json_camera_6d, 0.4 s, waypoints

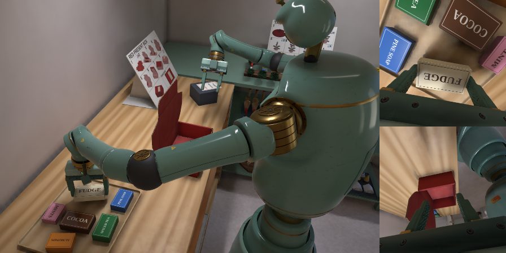R 89 -165 1309, -19 98 0, 97 19 -18, 55. L -327 213 992, -5 82 57, -99 2 -12, 95. Base. Camera 1597, 5 -82 -56
{"right": {"position": [0.089, -0.165, 1.309], "rotation": [0.173, 0.035, 0.984, 0.966, 0.190, -0.176], "gripper": 0.055}, "left": {"position": [-0.327, 0.213, 0.992], "rotation": [0.112, 0.570, -0.814, -0.992, 0.021, -0.121], "gripper": 0.095}, "base": [0.000, 0.000, 0.000]}

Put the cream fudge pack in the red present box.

{"right": {"position": [0.089, -0.165, 1.308], "rotation": [0.173, 0.035, 0.984, 0.966, 0.191, -0.176], "gripper": 0.055}, "left": {"position": [-0.236, 0.178, 0.957], "rotation": [0.050, 0.570, -0.820, -0.998, -0.012, -0.069], "gripper": 0.086}, "base": [0.000, 0.000, 0.000]}
